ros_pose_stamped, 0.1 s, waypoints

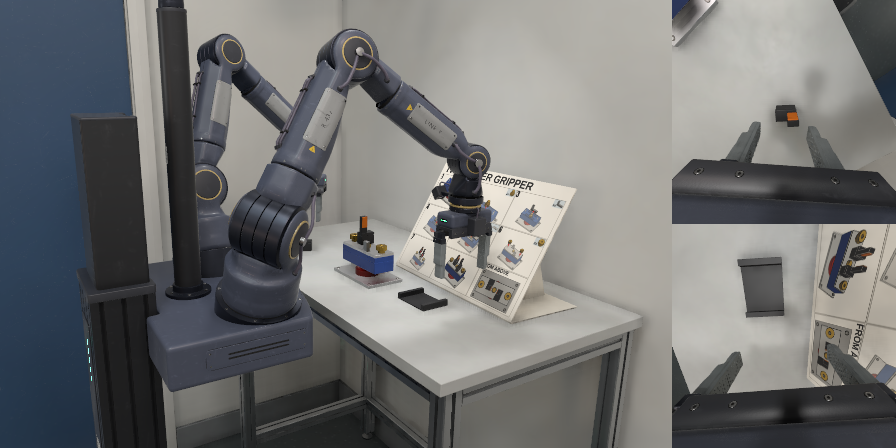R 481 -226 949, -1 0 -100, 100 5 -1, 110. L 406 334 950, 0 0 -100, -75 66 0, 59. Base. Camera -314 -1079 1326, 49 84 -24, 87 -50 0
right_pose: {position: {x: 0.4814, y: -0.2263, z: 0.9491}, orientation: {x: -0.690, y: -0.724, z: 0.002, w: 0.003}}
right_gripper: {position: 0.1100}
left_pose: {position: {x: 0.4061, y: 0.3343, z: 0.9499}, orientation: {x: -0.412, y: 0.911, z: -0.001, w: 0.001}}
left_gripper: {position: 0.0594}
base: {forward: 0.0000, left: 0.0000, turn_left: 0.000}

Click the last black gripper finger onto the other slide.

right_pose: {position: {x: 0.4812, y: -0.2267, z: 0.9482}, orientation: {x: -0.693, y: -0.721, z: 0.002, w: 0.000}}
left_pose: {position: {x: 0.4050, y: 0.3382, z: 0.9475}, orientation: {x: -0.459, y: 0.888, z: -0.002, w: 0.000}}
base: {forward: 0.0006, left: -0.0004, turn_left: 0.001}
